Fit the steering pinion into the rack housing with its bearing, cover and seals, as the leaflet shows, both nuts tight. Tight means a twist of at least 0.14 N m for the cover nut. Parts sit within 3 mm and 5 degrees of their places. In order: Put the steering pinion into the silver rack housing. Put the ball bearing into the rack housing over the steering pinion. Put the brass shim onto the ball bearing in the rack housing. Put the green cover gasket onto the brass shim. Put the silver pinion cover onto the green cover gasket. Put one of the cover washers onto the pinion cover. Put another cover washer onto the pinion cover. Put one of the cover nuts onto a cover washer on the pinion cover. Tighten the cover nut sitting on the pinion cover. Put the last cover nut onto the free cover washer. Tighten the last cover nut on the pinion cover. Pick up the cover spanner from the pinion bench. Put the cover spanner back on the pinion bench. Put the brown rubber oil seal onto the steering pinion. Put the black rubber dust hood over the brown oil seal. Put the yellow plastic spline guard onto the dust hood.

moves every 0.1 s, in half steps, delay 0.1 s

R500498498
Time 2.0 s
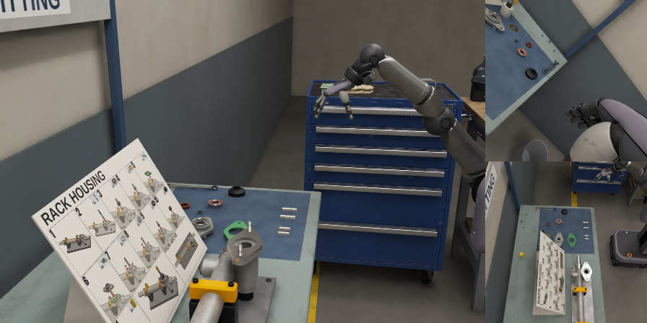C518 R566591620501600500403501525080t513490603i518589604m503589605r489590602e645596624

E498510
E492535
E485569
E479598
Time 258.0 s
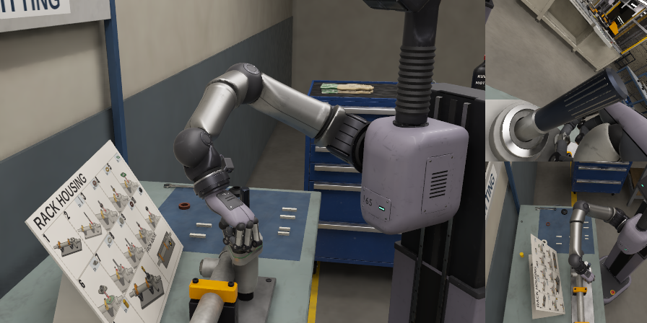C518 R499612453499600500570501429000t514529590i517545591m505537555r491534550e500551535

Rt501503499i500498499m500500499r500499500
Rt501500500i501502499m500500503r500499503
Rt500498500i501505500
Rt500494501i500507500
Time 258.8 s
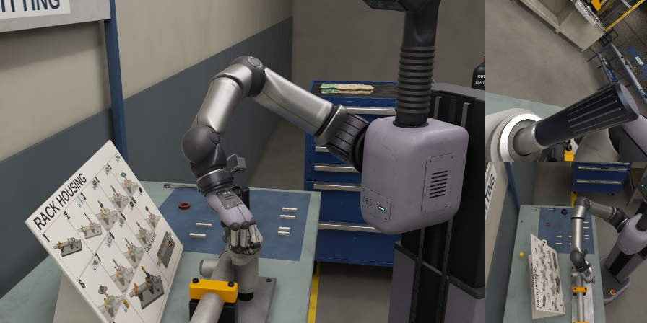C518 R498612453499600500558501419010t514523591i516554591m505537559r491534553e502548538

R504498498500486500500
R504498498500460500500
R504500496500434500500
R502500496500416500500
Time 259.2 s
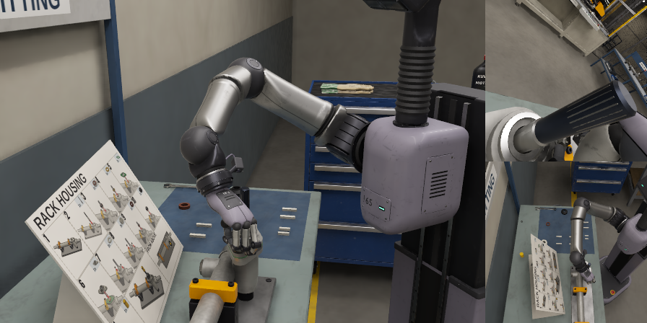C518 R499612453499600500566501425010t515523590i515556592m505537562r491534555e501550537

R504500498500404500500
R506500501500396500500
R506498501502394500500
R506498501502396500500
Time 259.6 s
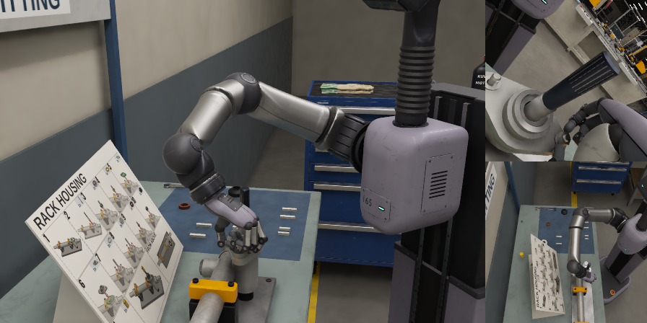C518 R499612453499600499596501473011t515523590i515556592m505537562r491534555e498556525

R506498501502404500500
R506498503500414500500i500499499
R504500504500436500500
R502500502500464500500
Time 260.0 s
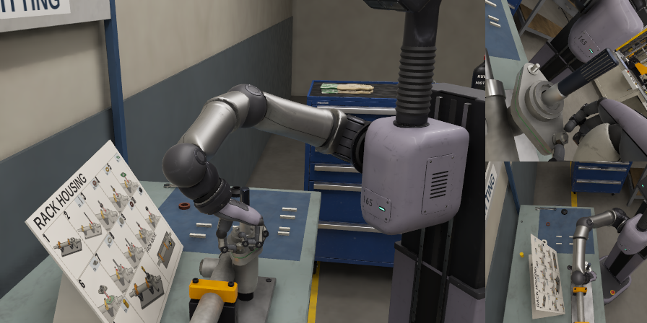C518 R499612453500600499594501534011t515523590i514557592m505537562r491534555e501559511

hold
hold
R502498500
hold
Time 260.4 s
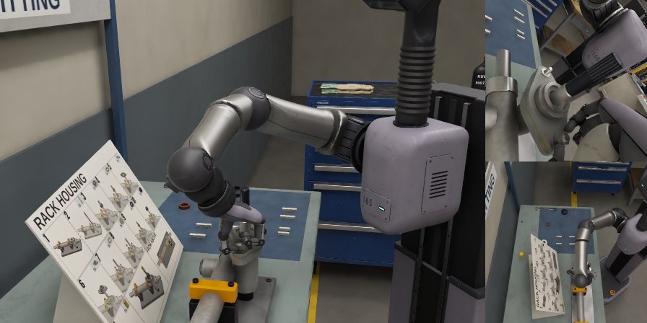C518 R499612454500600499588500548011t515523590i514556591m505537562r491534555e502560508

hold
Rt500505500i501495500
hold
Rt500502500i501495500
Rt500498500i500495500
Ri500495500
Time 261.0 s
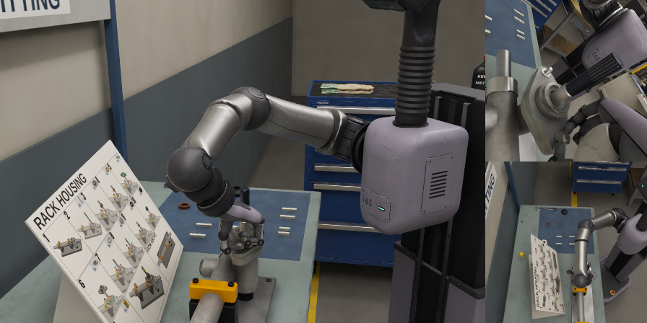C518 R499612454500600499588500548006t514525591i515551591m505537562r491534555e502560508

Ri500495500
R502500500500514500500t500502499i500499499e493506509
R500500500500538500500t501505498i501497498m500500499r500500499
R498500500500564500500t501508498i501495497m500500497r500500497
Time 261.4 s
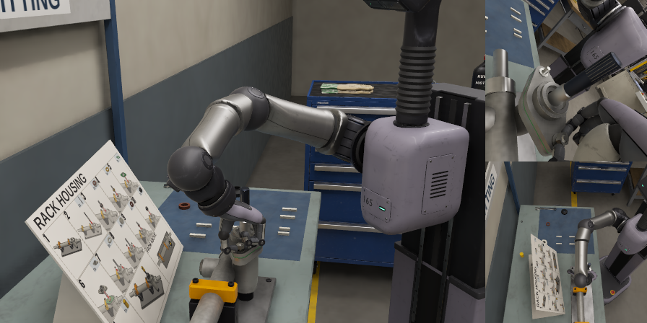C518 R499612454500600499590500543005t514524590i515547591m505537562r491534555e502560508

R498500498500584500500
R498500498500598500500t500506498m500500497
R498500498500604500500i501496499m500500497r500500498
R498500500500606500500t501505498r500500498
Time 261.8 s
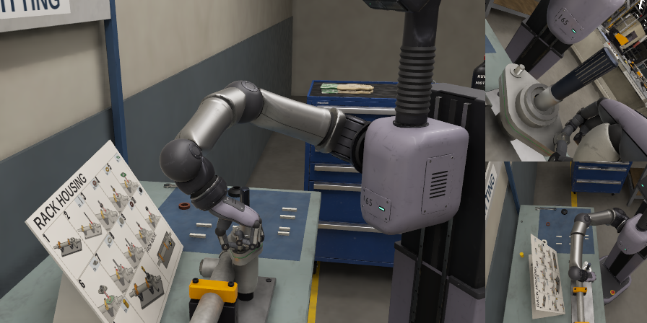C518 R499612453499600500600501492000t515528589i516545590m506537559r491534553e499558518

R498500500500604500500t501505499i501495498m500500497r500500498
R498502500498598500500t501506499r500500498e509470577
R498502500498588500500m500500498r500501498
R500502500498566500500i500494497m500500498r500501498
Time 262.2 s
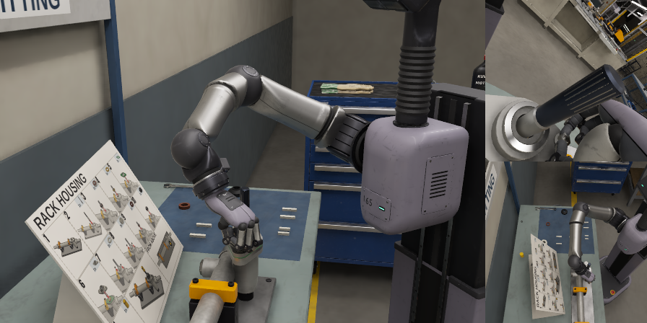C518 R499612453499600500575501434000t514529589i517545591m506537556r491534550e499552533

R500502500500536500500m500500498r500501498
Rt501503499i500498499m500500501r500499500
Rt500499500i500502500m500500503r500499502
Rt500498500i500505500r500499503
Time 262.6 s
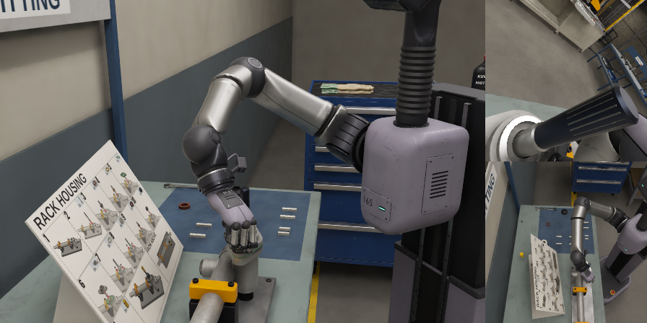C518 R499612453499600500558501419001t514528590i516545591m506537555r491535548e501549538

Rt500494501i500508501m500499502r500500503
Rt500495501i499507501m500499503r500500504
Rt500497500i499506500m500499504
Ri499504500r500500503
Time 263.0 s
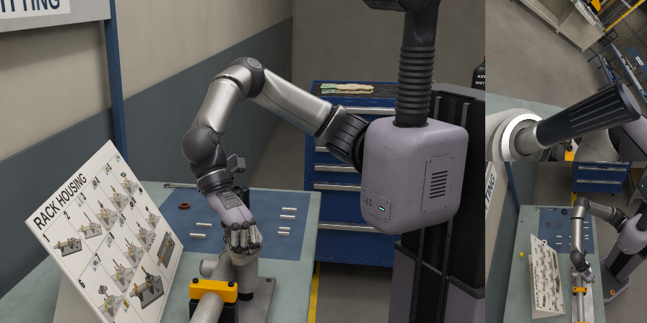C518 R499612453499600500558501419009t514523590i515553591m506537559r491534553e501549538

Ri499502500
R502498498500486500500m500500501
R502498498500460500500
R504498498500434500500
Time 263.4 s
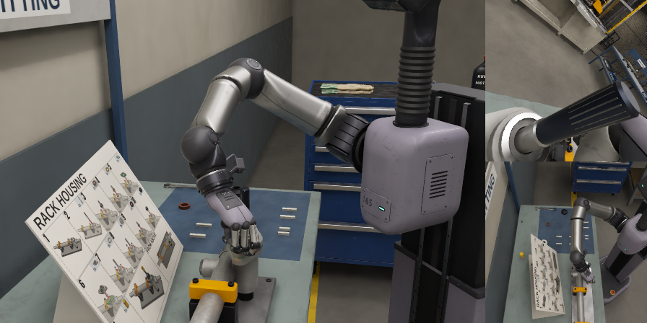C518 R499612453499600500563501422011t514523590i514556591m506536562r491534555e501549538

R504498498500416500500
R504498498500404500500
R506498499500396500500
R506498499500394500500
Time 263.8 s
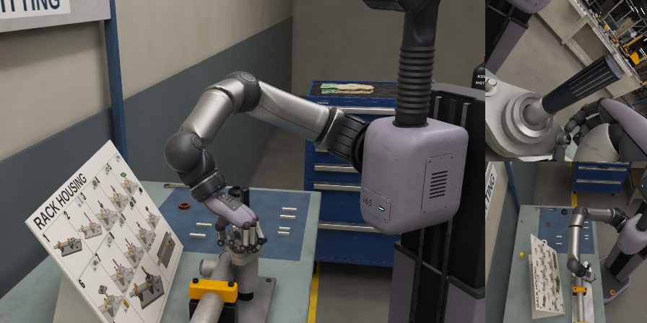C518 R499612453499600499594501465011t514523590i514556591m506536562r491534555e498555529

R506498499502396500500
R504498498502404500500
R504498500502414500500
R504498500500436500500
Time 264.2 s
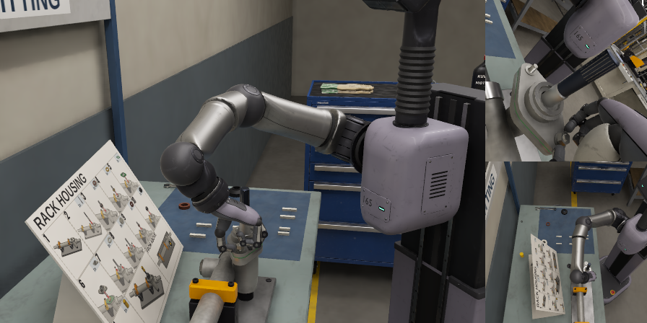C518 R499612454500600499596501528011t514523590i514556591m506536562r491534555e500560513

R504498500500464500500
hold
hold
hold
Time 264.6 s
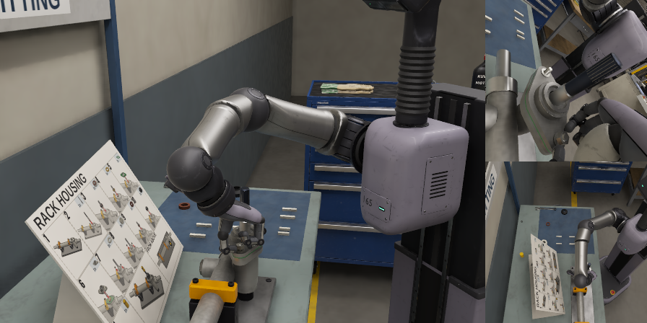C518 R499612454500600499588500548011t514523590i514556591m506536562r491534555e502560508

Rt501504500i501496500
Ri501495500
Rt500504500
Rt500498500i500495500
Ri500495500
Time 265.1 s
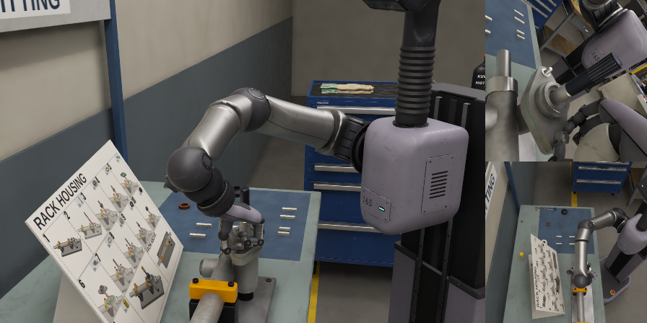C518 R499612454500600499588500548005t514525590i515551591m506536562r491534555e502560508

Ri500495500
Rt500501500i500499499
Rt500505499i500497498m499500499r500500499
Rt500503500i500497500m499500500r500500501
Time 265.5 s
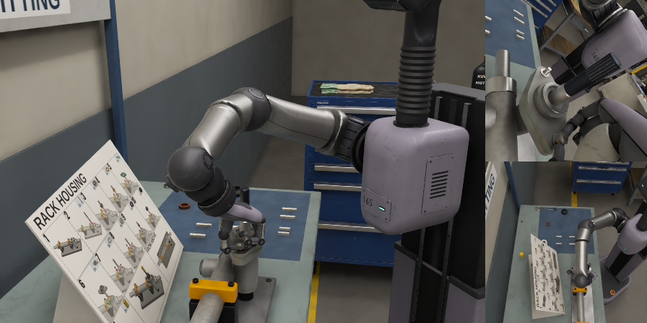C518 R499611454500600499588500548005t514524590i515548591m506536562r491534555e502560508

Rt500500501i500500501
Rt500502499i500498499r501500500
Rt501506498i501495497m500500497r500500497
R500500500500504500500t500504500i500497500m501500500r500499500
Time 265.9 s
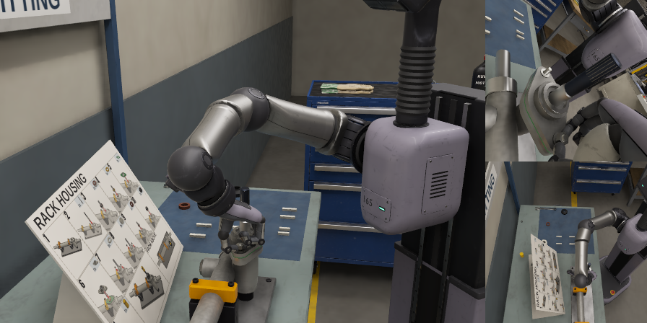C518 R499611454500600499588500548002t514526590i516546591m505536562r492534555e502560508

R500500500500526500500t500501500i500500501m500500501r500500501
R500500500500552502500t500503499i500497499m500500501r500500501
R500502498500576500500t500507498i501494497m500500497r500500498e481496555
R498502498500592500500t501508497m500500497
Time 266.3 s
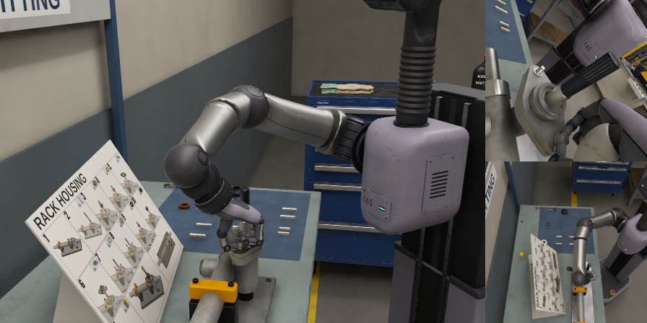C518 R499611454499600499596501529001t515528590i516545591m505537562r492534555e501560510

R498502498500600500500i501495497m500500497r500500497
R498502498500606500500i501494497m500500497
R498502498500606500500r500500498
R498502498500602498500m500500497r500500498
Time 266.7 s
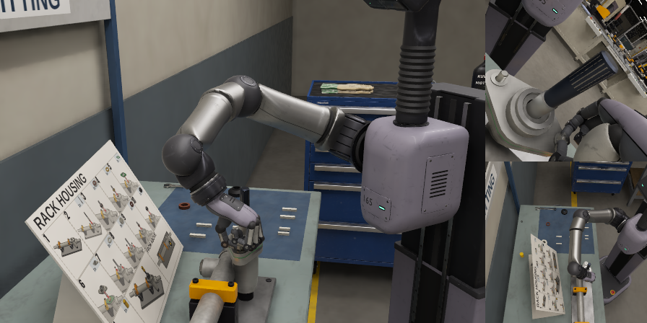C518 R499612453498600500594501467000t514529589i516545591m506538559r492534552e498557524

R498502500498592498500t501507498r500500498
R498502500498578500500m499500497r500500498
R498502500500550500500r500501498
R500502500500524500500t501505498i501497498m500500499r500500499
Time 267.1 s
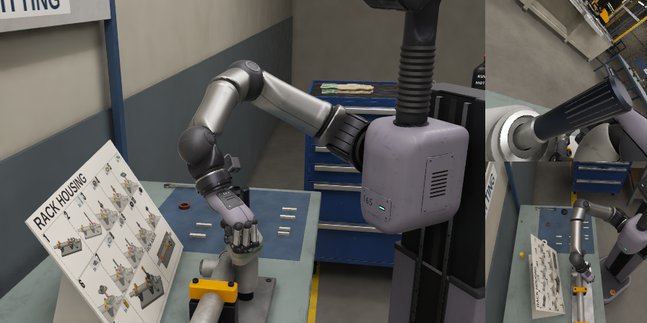C518 R499612453499600500563501422000t514529590i516545591m506538556r492534549e500550536

Rt500501500i500501500m500500502r500500502
R500502500t500498500i499504500m500499503r500499503
Rt500493500i499508500m500499504r500500504
Rt500493501i499509500m500499504r500500504
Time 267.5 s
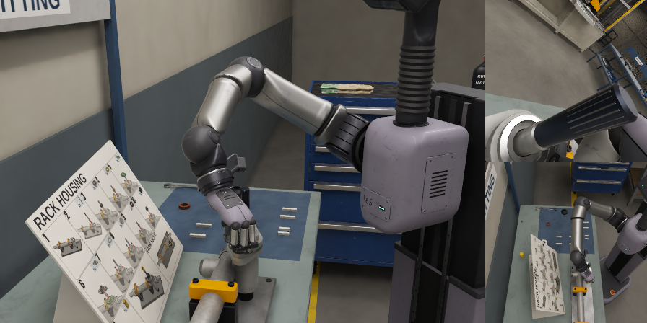C518 R499612453499600500558500419003t514527590i515548591m505537558r492533551e501549538

Rt500497500
Rm500500502r500500502
Rt500501500
R502498498500496500500m500500501r500500501
R504498498500474500500
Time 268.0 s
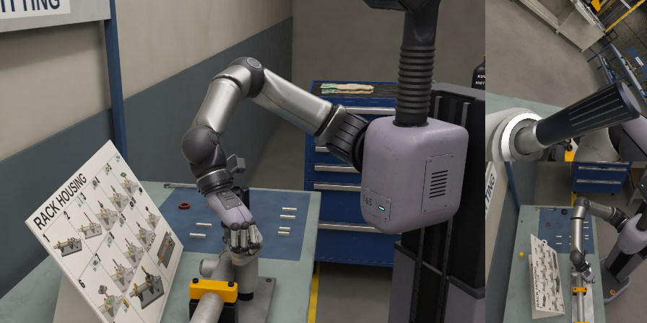C518 R498612453499600500558501419011t514523590i515556591m506537561r492534555e501549538

R504498498500448500500
R504500498500424500500
R504500498500408500500
R506500499500398500500
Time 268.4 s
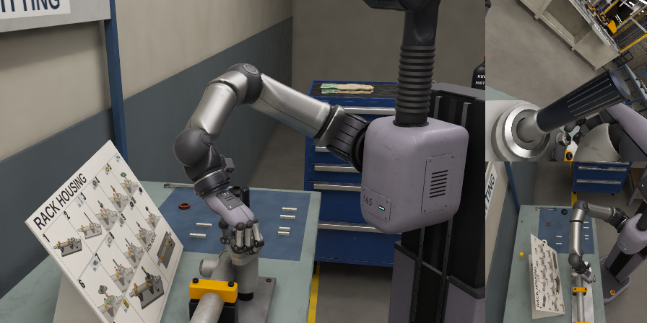C518 R499612453499600500578501438011t514523590i515556591m506537562r492534555e499553534

R506500497500394500500
R506500499502396500500
R504500498502400500500e511526419
R504498500502408500500
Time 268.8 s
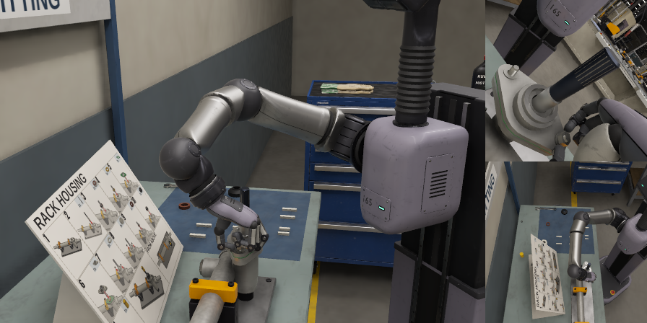C518 R499612453500600499600500498011t514523590i515556591m506537562r492534555e499558519

R502498502500422500500i500499500
R502498504500450500500i500498500
hold
hold
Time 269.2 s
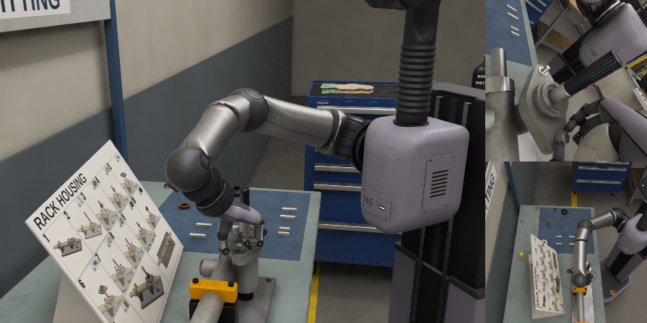C518 R499612454500600499589500546011t514523590i514556591m506537562r492534555e501561508

R502498500500498502500
hold
hold
Rt500504500i500496500
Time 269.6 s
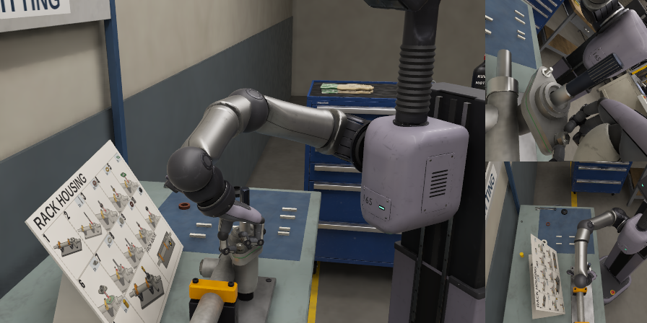C518 R499612454500600499587501549011t514523590i514556592m506537562r492534555e501561508

Ri501495500
Ri501495500
Rt500498500i500495500
Ri500495500
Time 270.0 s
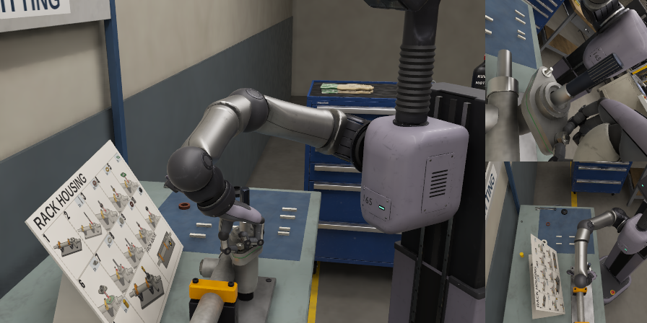C518 R498612454500600499587501548006t514525591i515551592m506537562r492534555e501561508

Rt500499500i500499500
Rt501504499i501498498m500500499r500500499
Rt501507498i501495497m500500497r500500498
R502500500500506500500t501507497i501494497r500500497
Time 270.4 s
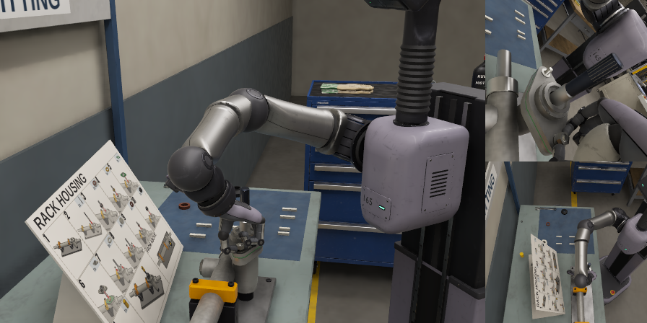C518 R499612454500600499587501548005t514524590i515548592m506537562r492534555e501561508

R500500498500528500500t501506498m500500497
R500500498500552500500i501495498m500500497r500500498
R500500498500576500500t500504499r500500498
R500500500500590500500t500504499i501495498m500500497r500500498
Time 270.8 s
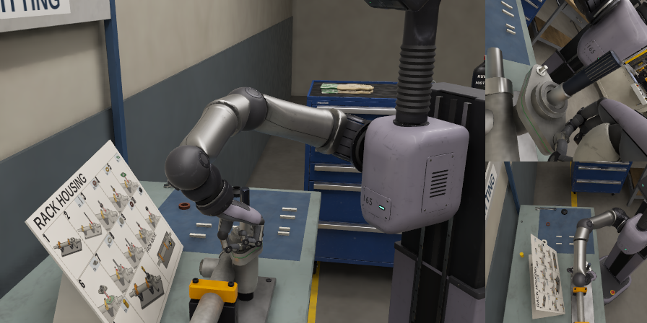C518 R499612454500600499594501535000t515529589i516545590m506537558r492534552e500560511

R498500498500602500500t500505498r500500498
R498500498500606500500t501506498m500500498r500500498e492482588
R498500498500606500500m500500498r500501498
R498502500498602498500m500500498r500501498
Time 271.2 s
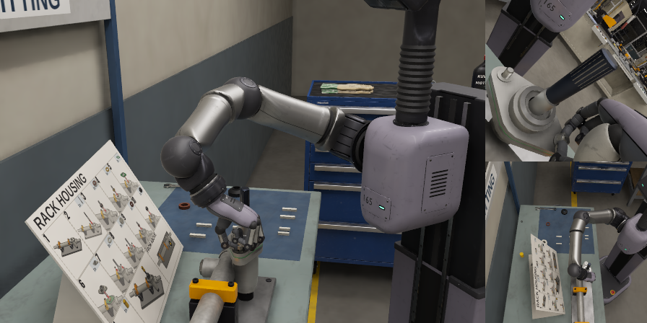C518 R499612453498600500597501475000t514529589i516545590m506537555r492534550e498557524

R498502500498592500500i500495498
R500502500500578500500t501506498m500501498r500501499
R500502500500550500500i501494498
Ri501495498
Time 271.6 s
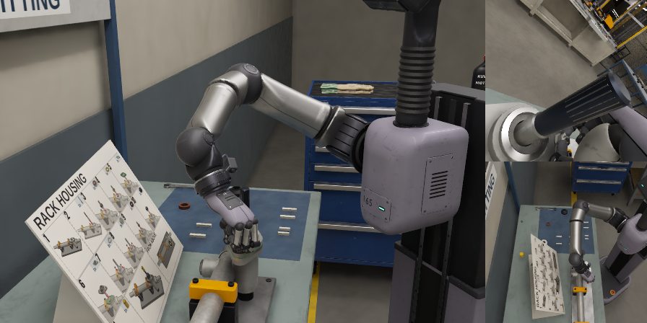C518 R499612453499600500567501425000t514529589i516545591m506537553r492535548e500551537

Rt501503499i501498499m499499502r500500501
Rt500498500i499505500m499499505r500499504
R500502498500500500500t500495501i498510500m500498507r500498507
Rt500495501i498509501m500500505r500499507
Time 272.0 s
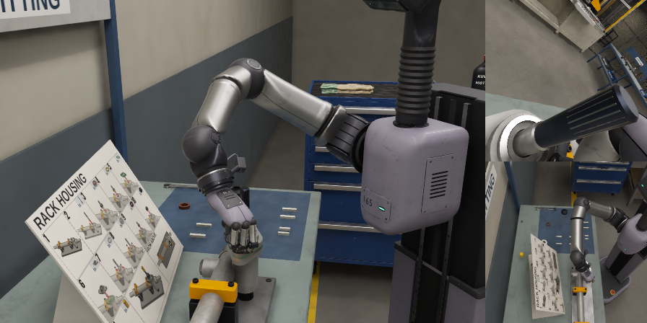C518 R499612453499600500558501419001t514528590i516547591m505537555r492535549e501549539

Rm500500505
hold
Ri500501500
R502500500500496500500
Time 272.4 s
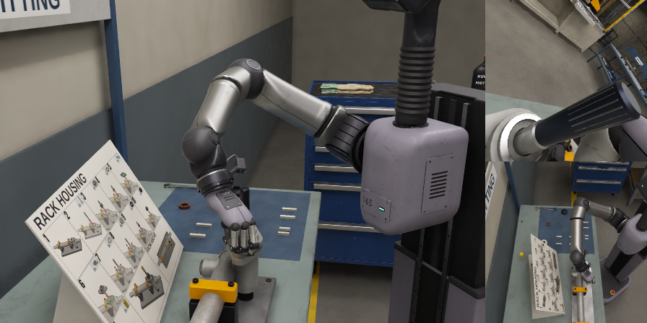C518 R499612453499600500558500419010t514523590i514556592m505537561r492534556e501550538

R504500498500474500500
R504500498500448500500
R504500496500422500500
R504498498500408500500
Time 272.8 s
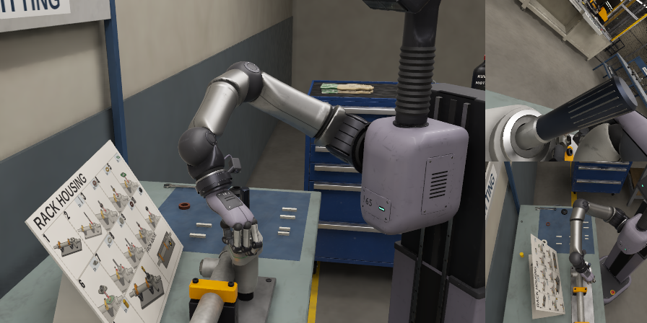C518 R499612453499600500569500428011t514523590i515556592m505537562r492534556e500552536

R504498498500400500500
R506500499500396500500
R506500499502396500500
R506500499502398500500
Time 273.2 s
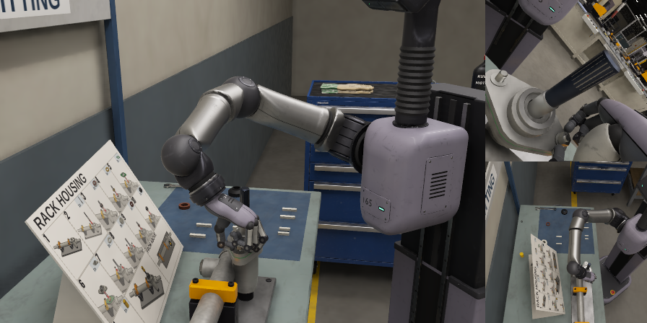C518 R499612453499600499598500481011t514523590i514556592m505537562r492534556e498558523

R504498500502408500500
R504498502500422500500
R502498504500450500500
R499500506500476502500
